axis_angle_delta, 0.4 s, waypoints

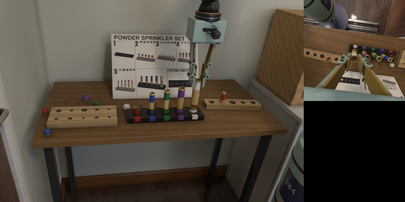R 408 -359 967, -1 0 -100, 100 0 -1, 27. Base. Camera 766 509 1368, -18 -86 -48, -98 17 6

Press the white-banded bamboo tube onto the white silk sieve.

position: 0.1 0.1 -0.9; rotation: 0.27 -0.96 0.01 0.6; gripper: 0.1
base: 0.0 0.0 0.0
